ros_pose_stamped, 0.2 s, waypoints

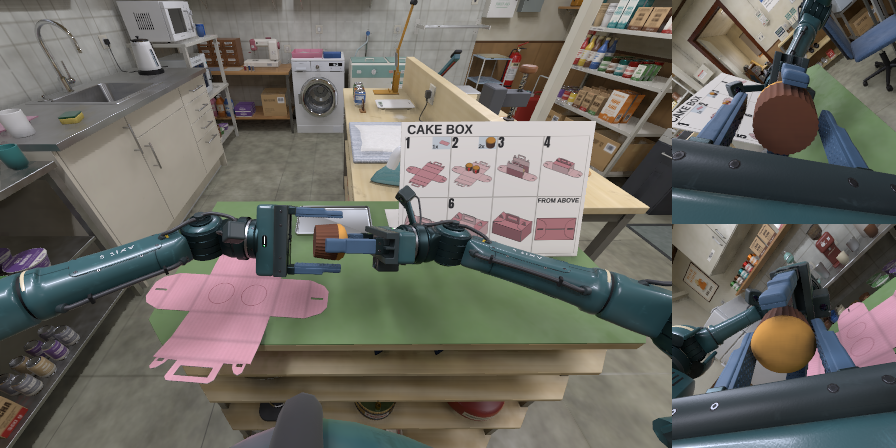R 428 -34 1047, -1 99 14, 82 9 -56, 58. L 432 -41 1045, -13 -99 -3, -56 10 -82, 76. Base. Head -6 39. Camera 114 -9 1344, 77 -8 -64, -11 -99 0
right_pose: {position: {x: 0.4283, y: -0.0339, z: 1.0473}, orientation: {x: -0.580, y: -0.310, z: -0.346, w: 0.669}}
right_gripper: {position: 0.0575}
left_pose: {position: {x: 0.4319, y: -0.0413, z: 1.0446}, orientation: {x: 0.170, y: -0.696, z: 0.650, w: 0.253}}
left_gripper: {position: 0.0762}
base: {forward: 0.0000, left: 0.0000, turn_left: 0.000}
head: {pan: -0.108, tilt: 0.688}

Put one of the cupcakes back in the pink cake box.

right_pose: {position: {x: 0.4286, y: -0.0326, z: 1.0464}, orientation: {x: -0.584, y: -0.313, z: -0.345, w: 0.665}}
right_gripper: {position: 0.0543}
left_pose: {position: {x: 0.4381, y: 0.0167, z: 1.0475}, orientation: {x: 0.171, y: -0.697, z: 0.650, w: 0.251}}
base: {forward: -0.0002, left: 0.0002, turn_left: 0.000}
